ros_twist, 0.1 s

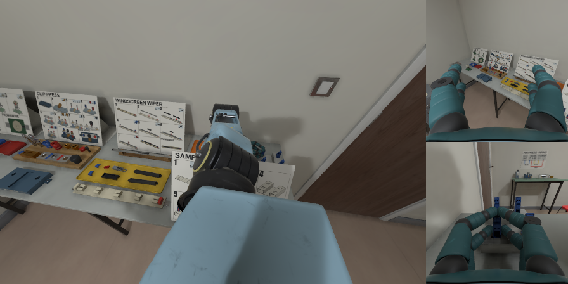R -105 -642 66, -100 -5 -6, -5 100 0, 0, tips 19 -6 129, 19 7 129, -19 13 130, -19 -14 130. L 454 139 517, 62 -78 -7, -78 -62 -6, 112, tips 19 66 131, 19 -66 131, -19 -66 131, -19 66 131. Base. Head -80 44. Camera 66 -82 641, 13 -71 -70, -98 -18 0

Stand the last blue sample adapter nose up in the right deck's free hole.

right_twist: {linear: {x: 0.000, y: 0.000, z: 0.000}, angular: {x: 0.00, y: 0.00, z: 0.00}}
right_gripper: {position: 0.026}
right_thumb: {thumb_x: 0.000, thumb_y: 0.000, thumb_z: 0.000}
right_index: {index_x: 0.000, index_y: 0.000, index_z: 0.000}
right_middle: {middle_x: 0.000, middle_y: 0.020, middle_z: 0.004}
right_ring: {ring_x: 0.000, ring_y: -0.017, ring_z: 0.004}
left_twist: {linear: {x: 0.000, y: 0.000, z: 0.000}, angular: {x: 0.00, y: 0.00, z: 0.00}}
left_gripper: {position: 0.112}
left_thumb: {thumb_x: 0.000, thumb_y: 0.000, thumb_z: 0.000}
left_index: {index_x: 0.000, index_y: 0.000, index_z: 0.000}
left_middle: {middle_x: 0.000, middle_y: 0.000, middle_z: 0.000}
left_ring: {ring_x: 0.000, ring_y: 0.000, ring_z: 0.000}
cmd_vel: {linear: {x: 0.000, y: 0.000}, angular: {z: 0.00}}
head: {pan: 0.00, tilt: 0.00}
